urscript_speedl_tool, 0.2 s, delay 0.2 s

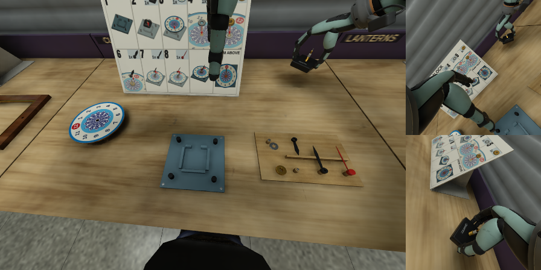R 294 225 401, 0 100 0, -60 0 80, 51, tips 13 7 105, 17 70 106, 3 71 105. L 14 92 196, 0 100 0, -10 0 -100, 81, tips 13 10 103, 18 -89 104, 3 -90 105. Base. Camera 331, -3 84 54, 100 4 0

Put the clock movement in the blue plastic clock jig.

speedl(in_tool([0.017, -0.015, -0.018, -0.02, -0.02, 0.00]), a=5) # right
rq_move(141) # right
set_thumb([0.000, 0.000, 0.000]) # right
set_index([0.000, 0.000, 0.000]) # right
set_middle([0.000, 0.000, 0.000]) # right
speedl(in_tool([-0.003, 0.026, -0.011, 0.02, 0.00, 0.00]), a=5) # left
rq_move(0) # left
set_thumb([0.000, 0.000, 0.000]) # left
set_index([0.000, 0.000, 0.000]) # left
set_middle([0.000, 0.000, 0.000]) # left
set_base([-0.214, 0.038, 0.00])
